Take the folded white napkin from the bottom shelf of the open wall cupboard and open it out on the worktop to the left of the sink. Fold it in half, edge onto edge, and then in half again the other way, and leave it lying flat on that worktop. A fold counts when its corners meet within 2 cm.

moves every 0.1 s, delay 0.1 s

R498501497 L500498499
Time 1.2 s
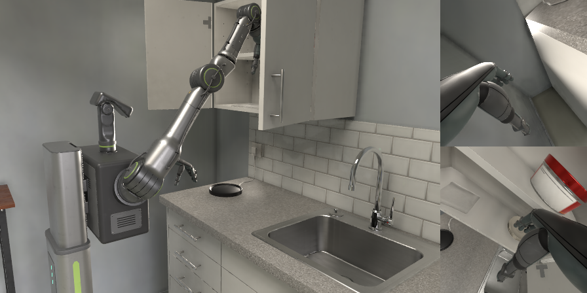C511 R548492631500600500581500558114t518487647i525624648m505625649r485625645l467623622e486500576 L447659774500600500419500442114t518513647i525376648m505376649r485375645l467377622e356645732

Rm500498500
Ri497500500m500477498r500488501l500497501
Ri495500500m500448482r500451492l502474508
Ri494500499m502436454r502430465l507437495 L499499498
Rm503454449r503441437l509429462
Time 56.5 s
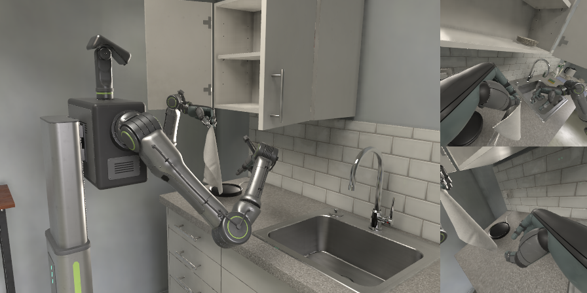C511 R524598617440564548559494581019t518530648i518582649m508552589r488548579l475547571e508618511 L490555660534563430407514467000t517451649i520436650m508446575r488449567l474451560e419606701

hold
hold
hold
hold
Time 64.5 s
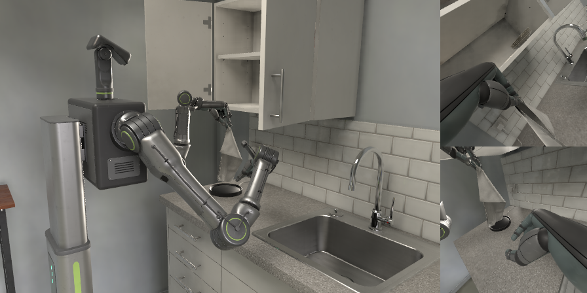C511 R523604613442571540551493586014t518534648i518579649m508552589r488548579l475547571e507619510 L510555673550585516414551499000t517452649i520437650m508446575r488449567l474451560e442603667

R484534485494481484500t500501500i500499500m499500500r500501500l500499500 L505498484475501501500
R482535490495482483500t500502499i500498499 L504499484475501501500
R480535494496482483500t501507498i501492498m500500498r500501498l500500499 L504500484475501501500
R479536497496482483500t500499500i500501500m501500500r500499500l500501500 L504501484476501502500
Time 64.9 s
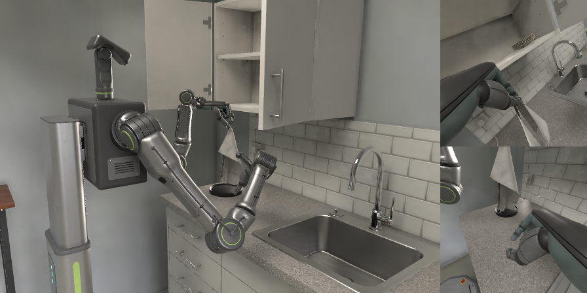C511 R518618607451584522528491596009t518537647i519576648m507552588r488548579l475546571e502623511 L512555666548587489413546484000t517452650i520437650m508446575r488449567l474451560e442601671

R479534499496482484500t500504500i500497500m500500499r500500499l500501499 L505501484476501504500
R484524500497487488500t500508498i501493498m500500496r500500497l501501497 L505502484477502505500
R491512501t501514496i502487496m500500496 L506502484477503506500
Rt500495501i499504501m500500502r500500502l500499502 L506503484477504506500
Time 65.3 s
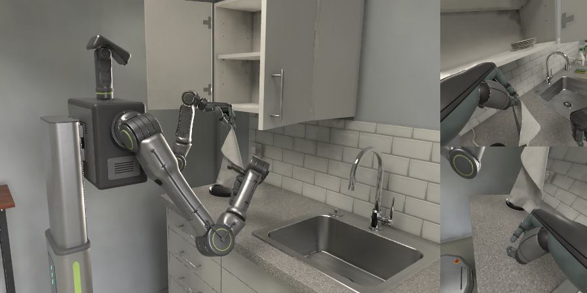C511 R513628606461592512510492599002t518542647i519571648m507552586r488548577l474547569e495630518 L514556660545584469411538475000t517452650i520438650m508446575r488449567l474451560e441601673

Rt499489503m500500503r500500503l500499503 L506503484477504506500
Rl500500502 L506504484477504506500
Rm500500502r500500501l500500501 L505504484477504507500
L505504483477504507500
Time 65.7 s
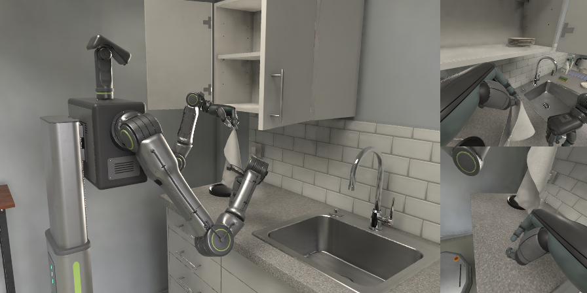C511 R512629606463592510508492599008t518537648i519574649m508552587r488548578l474546570e494631519 L516557653537576446407525471000t517452650i520438650m508446575r488449567l474451560e440602675

Rm500500501 L505504484478504506500
L503502488484503504500
Rl501500500 L501501494
hold
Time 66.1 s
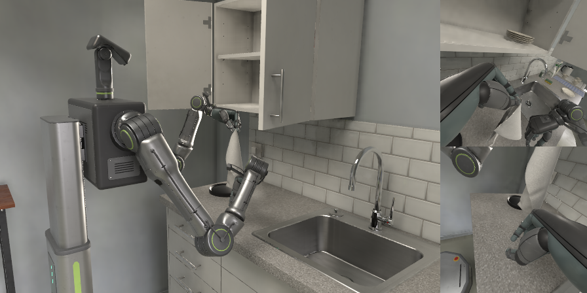C511 R512629606463592510508492599010t518536648i518575649m508552589r488548579l474546571e494631519 L518558647529563428405511471000t517452650i520438650m508446575r488449567l474451560e439603675

L498499500499500500500
hold
hold
hold
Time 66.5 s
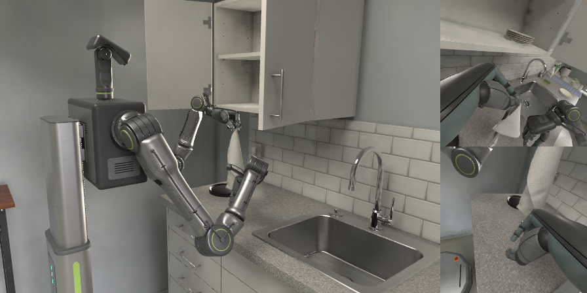C511 R512629606463592510508492599010t518536648i518575649m508552589r488548579l475546571e494631519 L518558647528561426405509471000t517452650i520438650m508446575r488449567l474451560e439604675

hold
hold
hold
hold
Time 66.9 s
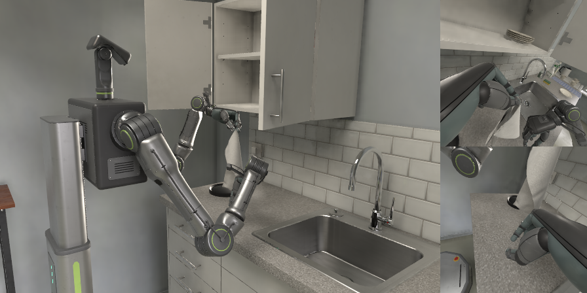C511 R512629606463592510508492599010t518536648i518575649m508552589r488548579l475546571e494631519 L518558647528561426405509471000t517452650i520438650m508446575r488449567l474451560e439604675

hold
hold
hold
hold
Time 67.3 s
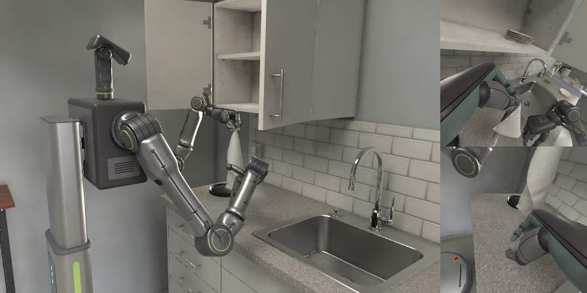C511 R512629606463592510508492599010t518536648i518575649m508552589r488548579l475546571e494631519 L518558647528561426405509471000t517452650i520438650m508446575r488449567l474451560e439604675

hold
hold
hold
hold
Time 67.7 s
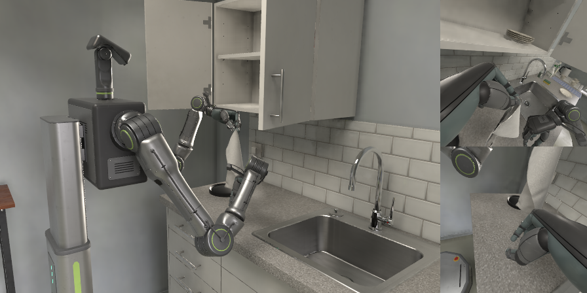C511 R512629606463592510508492599010t518536648i518575649m508552589r488548579l475546571e494631519 L518558647528561426405509471000t517452650i520438650m508446575r488449567l474451560e439604675

hold
L506518504500501501500
L515536508500502501500
L523552513499502502500
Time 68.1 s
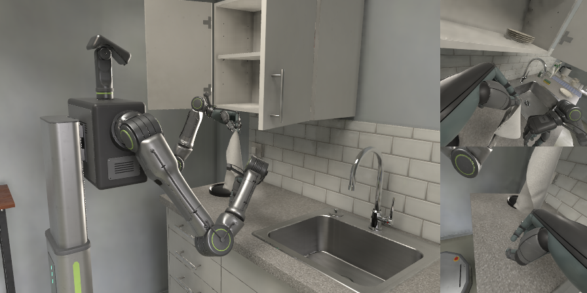C511 R512629606463592510508492599010t518536648i518575649m508552589r488548579l475546571e494631519 L519560647527561426404509472000t517452650i520438650m508446575r488449567l474451560e439604675

L527556515
L531556517499499501500
L534555519500497500500
L536554520500495500500
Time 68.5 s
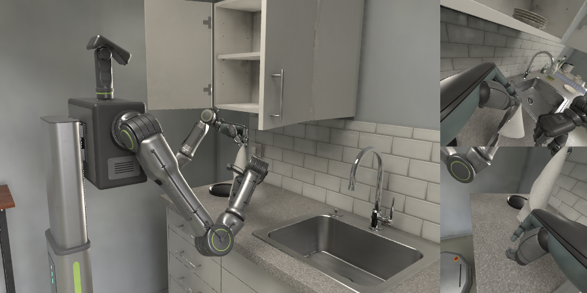C511 R512629606463592510508492599010t518536648i518575649m508552589r488548579l475546571e494631519 L527576651525561425404507474000t517452650i520437650m508446575r488449567l474451560e434610672

L537554521501494500500
L537554521501493500500
L537554521502493500500
L536554521503492500500
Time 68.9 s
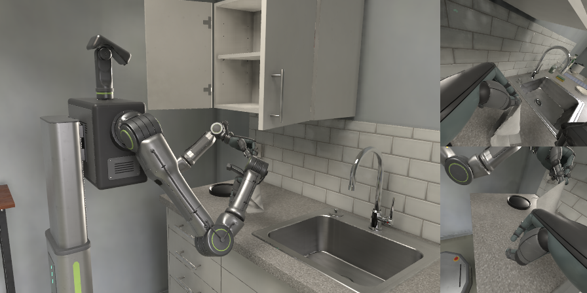C511 R512629606463592510508492599010t518536648i518575649m508552589r488548579l475546571e494631519 L541596659528561426405506469000t517452650i520438650m508446575r488449567l474451560e433613670

L536553521503492500500
L535551520503492500500
L534549520503492500500
L532546518504491500500
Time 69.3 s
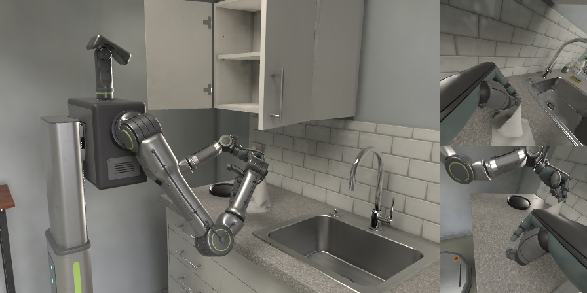C511 R512629606463593510508492599010t518536648i518575649m508552589r488548579l475546571e494631519 L554614665533563430408506462000t517452650i520438650m508446575r488449567l474451560e434611670

L530542517505491501500
L528540515506490501500
L526536514506491501500
L518526510504493501500
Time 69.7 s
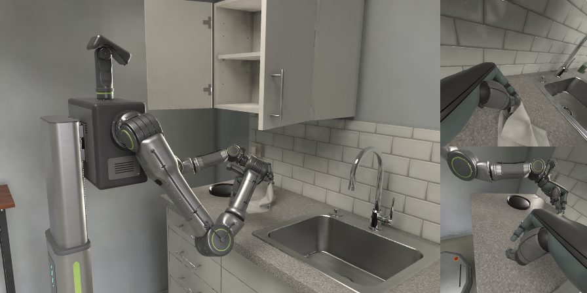C511 R512629606463593510508492599010t518536648i518575649m508552589r488548579l475546571e494631519 L565629671538567436411507454000t517453650i520438650m508446575r488449567l474451560e438606670

hold
L502503503
R498499500
hold
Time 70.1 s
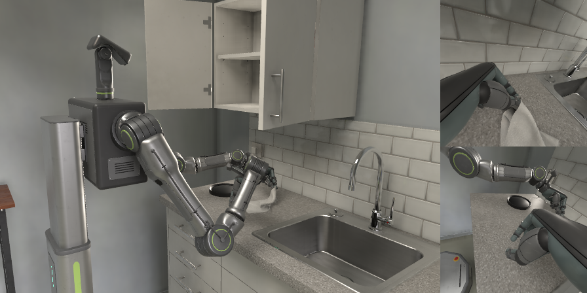C511 R512629606463592510508492599010t518536648i518575649m508552589r488548579l475546571e494631519 L568634673540569439413507451000t517453650i520438650m508446575r488449567l474451560e441603670

hold
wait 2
L499498499
L499497499
hold
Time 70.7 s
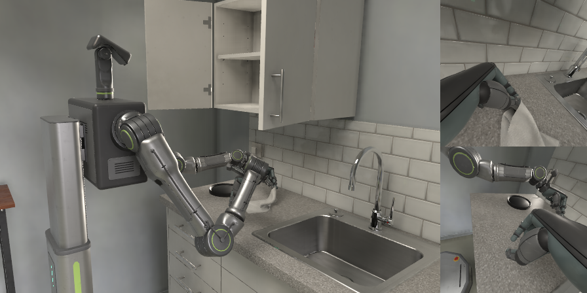C511 R512629606463592510508492599010t518536648i518575649m508552589r488548579l475546571e494631519 L569634673540569440413507450000t517453650i520438650m508446575r488449567l474451560e442603670

hold
hold
R501501523500499499500
R504504546499498499500
R507505566499497499500
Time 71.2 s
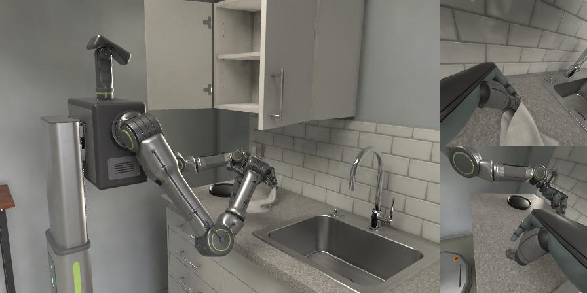C511 R513629607463593510508492599010t518536648i518575649m508552589r488548579l475546571e494631520 L569634673540569440413507450000t517453650i520438650m508446575r488449567l474451560e442602669

R507506573498497498500
R507506573498497498500 L498499501
R507506572499497497500
R507505571499497497500
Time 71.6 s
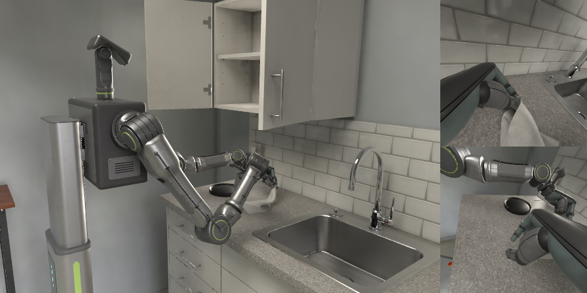C511 R515631626463593508505493600010t518536648i518575649m508552589r488548579l475546571e492632547 L569634673540569440414507450000t517453650i520438650m508446575r488449567l474451560e442602670

R507505568499498497500
R504503549
R502502527
hold
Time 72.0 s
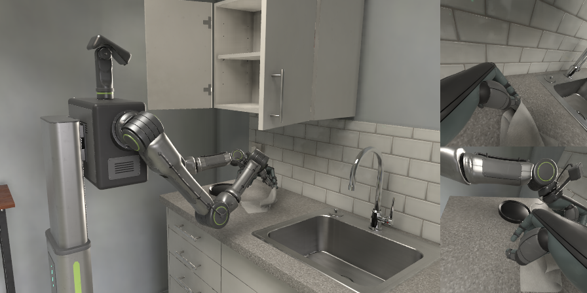C511 R518634651465593504501496600010t518536648i518575649m508552589r488548579l475546571e491626568 L569634673540569440413507450000t517453650i520438650m508446575r488449567l474451560e442603669

hold
hold
hold
hold
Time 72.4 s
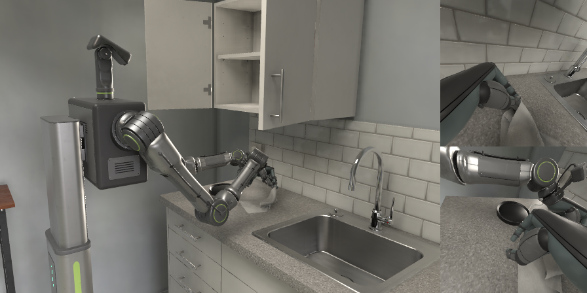C511 R518634653466594505501495600010t518536648i518575649m508552589r488548579l475546571e491625569 L569634673540569440413507450000t517453650i520438650m508446575r488449567l474451560e442603669

hold
R500499500
hold
hold
R500499500
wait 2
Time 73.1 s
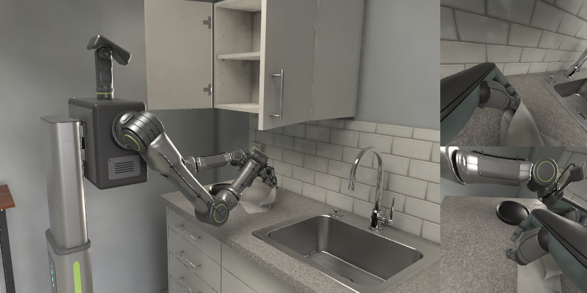C511 R519634653466594505501495600010t518536648i518575649m508552589r488548579l475546571e491625569 L569634673540569440413507450000t517453650i520438650m508446575r488449567l474451560e442603669

hold
L500509500502500501500
L502520500504500501500
L504530500505500502500
L504531500505500502500
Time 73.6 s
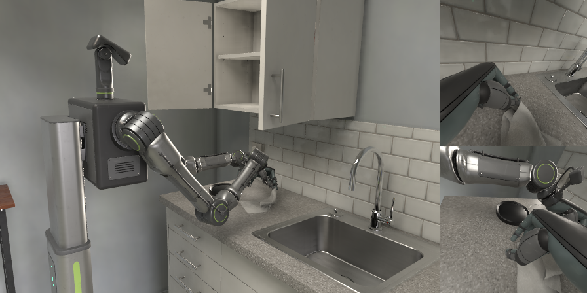C511 R519634653466594505501495600010t518536648i518575649m508552589r488548579l475546571e491625569 L569636673540570441413508451000t517453650i520438650m508446575r488449567l474451560e443602669

L502522500504500502500
hold
L498502500
hold
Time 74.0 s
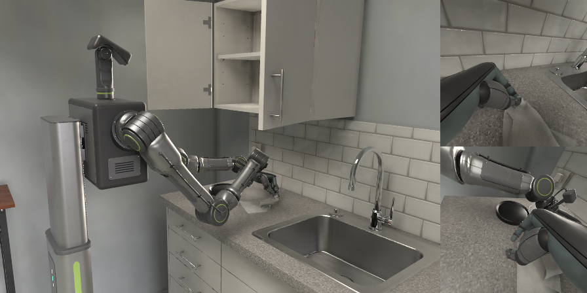C511 R519634653466594505501495600010t518536648i518575649m508552589r488548579l475546571e491625569 L571645674538573444413508451000t517453650i520438650m508446575r488449567l474451560e446597669

hold
hold
Lt503479493i503517494m500500501l500500501
Lt502494497i500500499m500501506r500501502l501501504
Lt501512499i498487500m500502509r500502508l501503509
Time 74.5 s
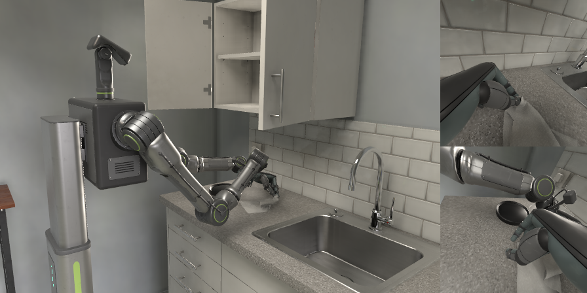C511 R519634653466594505501495600010t518536648i518575649m508552589r488548579l475546571e491625569 L571645674538574444413508451000t517453650i520438650m508446575r488449567l474451561e446597669

Lt501516499i498481500m500500507r500503510l501502505
Lt500518499i498482499m500500507l500501503
Lt500510499m500500503l500500502
Lm500500503r500500502
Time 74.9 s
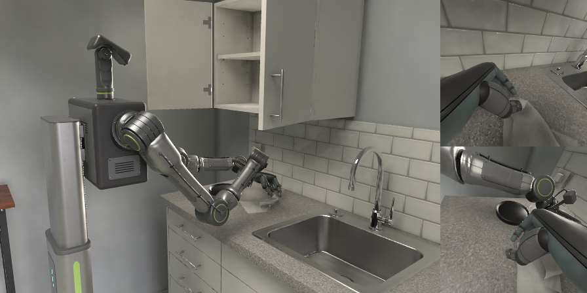C511 R519634653466594505501495600010t518536648i518575649m508552589r488548579l475546571e491625569 L571645674538574444413508451015t518467648i518421650m508447584r488452576l474453567e446597669

Li500499500m500500502
Ll501500502
Li500501500m500501501
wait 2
L494492503
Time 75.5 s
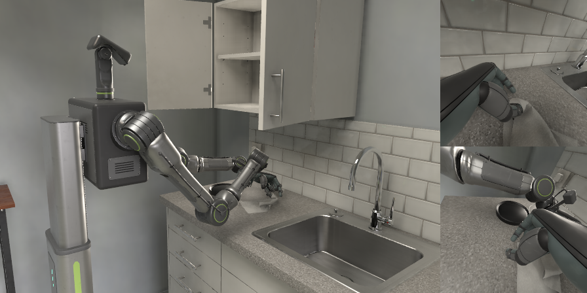C511 R519634653466594505501495600010t518536648i518575649m508552589r488548579l475546571e491625569 L571645674538574444413508451020t518471648i518418649m508448588r488452578l475453571e446597669

L488482511
L480473518
L473469523500502500500
L463470523499505500500
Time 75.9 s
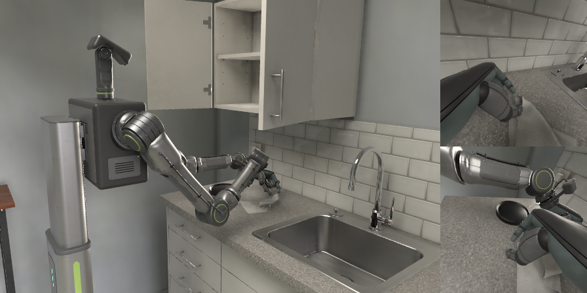C511 R519634653466594505501495600010t518536648i518575649m508552589r488548579l475546571e491625569 L569641677538574444413508451019t518471648i518418649m508449588r488452578l475453571e443600670

L453473523498509500500
L445477521497512500500
L440478520497513500500
L438479519497514500500
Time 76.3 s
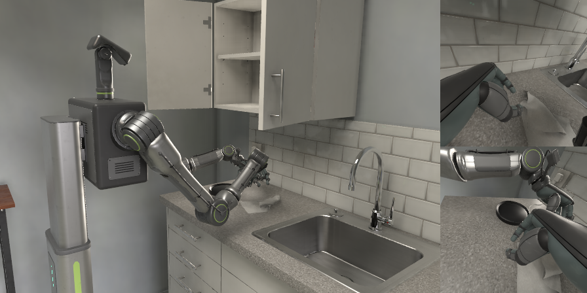C511 R519634653466594505501495600010t518536648i518575649m508552589r488548579l475546571e491625569 L556632684534573441410508457019t518471648i518418649m508449588r488452578l475453571e434609677

L437480519497515500500
L438486516498516499500
L439496511500518498500
L441508504503520497500
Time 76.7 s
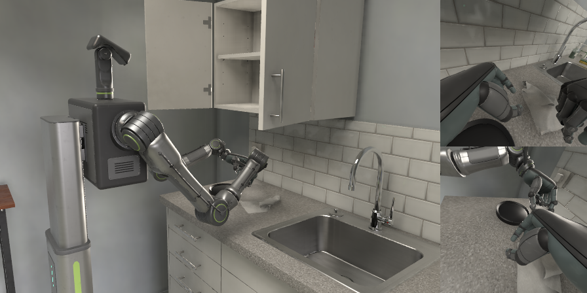C511 R519634653466594505501495600010t518536648i518575649m508552589r488548579l475546571e491625569 L533626691525572435404508472019t518471648i518418649m508449588r488452578l475453571e422615686

R499499499 L443519498506521496500
L453520495506518496500
L470514496504512497500
L486506498
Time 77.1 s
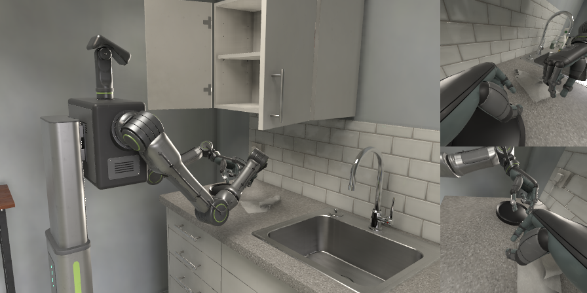C511 R519634653466594505501495600010t518536648i518575649m508552589r488548579l475546571e491625569 L515631691514575436401513493019t518471648i518418649m508449588r488452578l475453571e410621690

hold
hold
hold
hold
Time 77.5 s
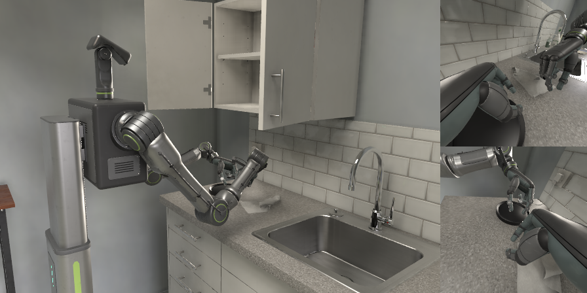C511 R519634653466594505501495600010t518536648i518575649m508552589r488548579l475546571e491625569 L513633691513576436401514496019t518471648i518418649m508449588r488452578l475453571e408621691

hold
L499499498
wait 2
R503503504500506498500
R507508509500513497500
R510511513499518496500
R512513514499520495500
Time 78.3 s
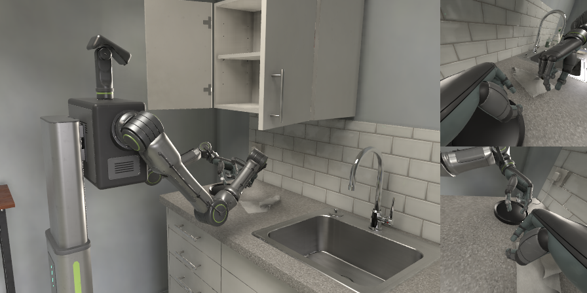C511 R520635654467594507506495600010t518536648i518575649m508552589r488548579l475546571e490626570 L513633691513575436401514497019t518471648i518418649m508449588r488452578l475453571e408621691

R512513515499520495500
R512513515499521495500
R511513515499521495500
R511512514499520495500
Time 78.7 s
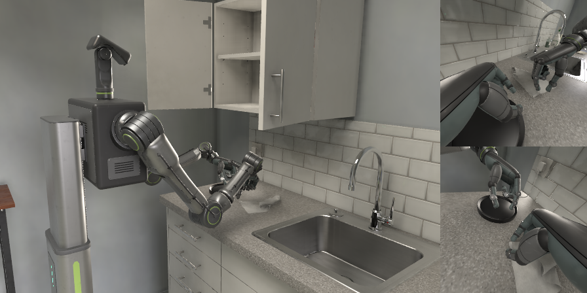C511 R525640660474596512528496596010t518536648i518575649m508552589r488548579l475546571e484628572 L513633691513575436401514497019t518471648i518418649m508449588r488452578l475453571e408621691

R507509510500514496500
R504504505500508497500
hold
hold
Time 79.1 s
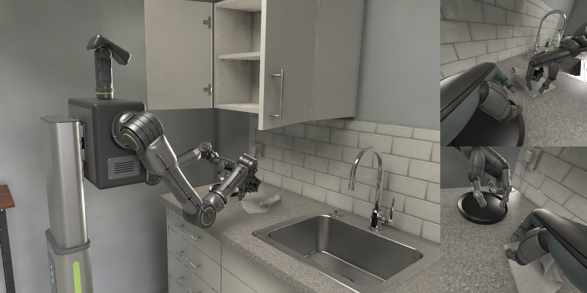C511 R528643664480597515545495589010t518536648i518575649m508552589r488548579l475546571e479630575 L513633691513575436401514497019t518471648i518418649m508449588r488452578l475453571e409621691

hold
hold
R501507498498502501500
R503514497496503502500
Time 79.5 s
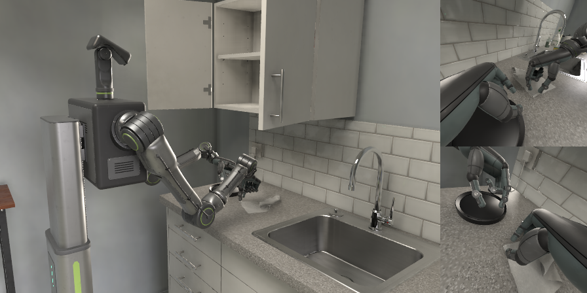C511 R528643664481597515545495589010t518536648i518575649m508552589r488548579l475546571e478630575 L513633691513575436401514497019t518471648i518418649m508449588r488452578l475453571e408621691

R503517497
R502515498
R500509498
hold
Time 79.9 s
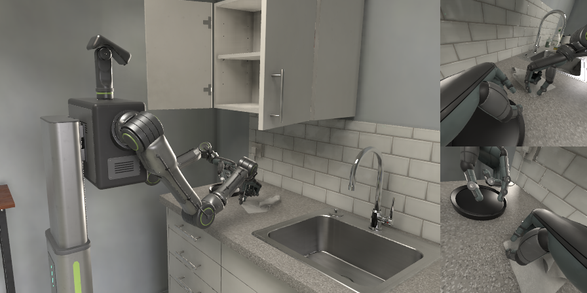C511 R529648663479597512548499588010t518536648i518575649m508552589r488548579l475546571e478630575 L513633691513575436401514497019t518471648i518418649m508449588r488452578l475453571e408621691

hold
hold
R500502499t500501500
Rt500504500i500497500 L500499499
R499501499
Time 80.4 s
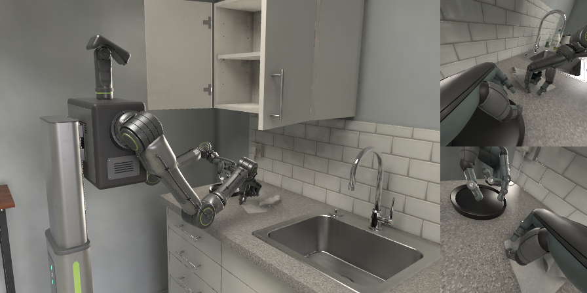C511 R529648663479597512548499588009t518537648i518575649m508552589r488548579l475546571e478630575 L513633691513575436401514497019t518471648i518418649m508449588r488452578l475453571e409621691

Rt499505500
Rt499505500i500497501
Rt499505500i500497501
Rt499505500i500495500
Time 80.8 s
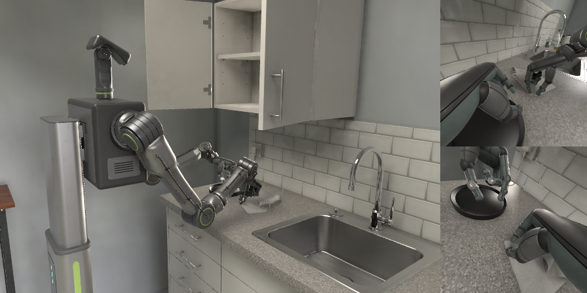C511 R529648663479597512548499588004t518540648i518572649m508552589r488548579l475546571e478630575 L513633691513575436401514497019t518471648i518418649m508449588r488452578l475453571e409621691

Rt500505500i501493500
Rt500505500i501494500
R499501499t500506500i501494500
R499496499t500506500i501493499
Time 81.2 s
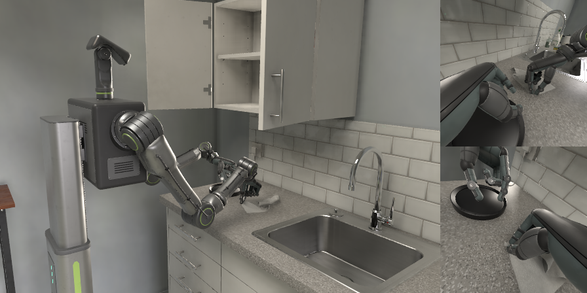C511 R529648663479597512548499588000t518546649i519565650m508552589r488548579l475546571e478630575 L513633691513575436401514497019t518471648i518418649m508449588r488452578l475453571e409621691

R500490499t500506499i501493498
R502481498t500506499i501496499
R503475497t501512496i502489497m500500498r500500498l500500499
R503479496t502518493i503482493m500500496r500500496l500500497
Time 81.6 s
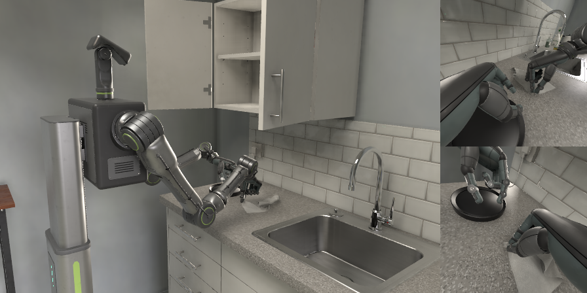C511 R529645663479597512548499588000t518548649i520564650m508552588r488548579l475546571e479630575 L514633691513575435401514497019t518471648i518418649m508449588r488452578l475453571e409621691

R501487497t502522491i503478491l501500497
Rt502520492m500500496r500500496l501501497
Rm500500496r500500497l501501497
Rt501514495i498486495m500500496r500500497l501501497
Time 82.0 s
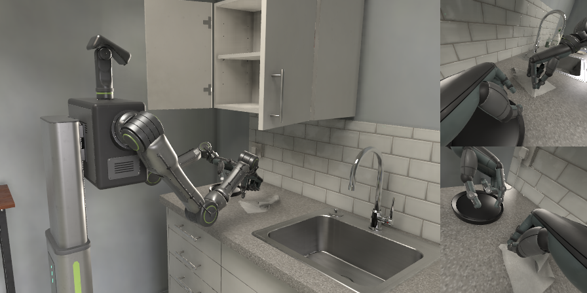C511 R530641662479597512548499588000t518551648i524561650m508552584r488548575l475547568e481628576 L513633690513575436401514497019t518471648i518418649m508449588r488452578l475453571e409621690

Rm500500496r500500497l500500497
Rt501513496i499487495m500500496r500501497l500501497
Rt502511496i502488496m500501498
R499499498i502489496r499502499l500501500
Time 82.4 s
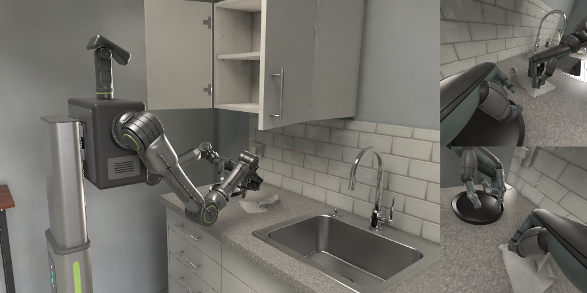C511 R530641662479597512548499588000t517550648i520562650m508552578r489548570l475548563e481628576 L513633691513575436401514497019t518471648i518418649m508449588r488452578l475453571e409621690

Rt502510496m500500501r499501500l500500501
Rt502512496i502488496
Rt503518493i503482493
Rt503519493m500500498r500501498l500501499
Rt502515495i502486495
Rt503516494i503484494
Rt503515495i503486495
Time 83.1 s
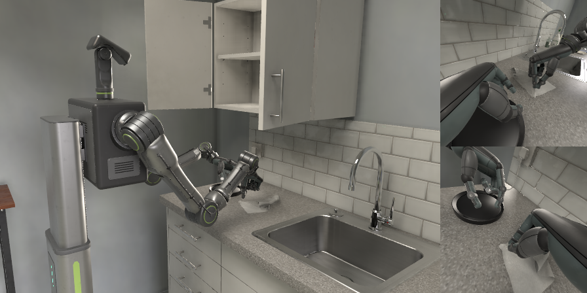C511 R530641662479597512548499588000t516550648i520561650m508553577r488550569l474549563e481628575 L513633691513575436401514497019t518471648i518418649m508449588r488452578l475453571e409621690

Rt502510497i501491497m500500501r500500501l501499500
Rt502511496i501490496m500500502l501499501
Rt502511497r500500502
Rt503516495i503485495r500500501
Rt503520492i503480492m500500499r500500499l500500499
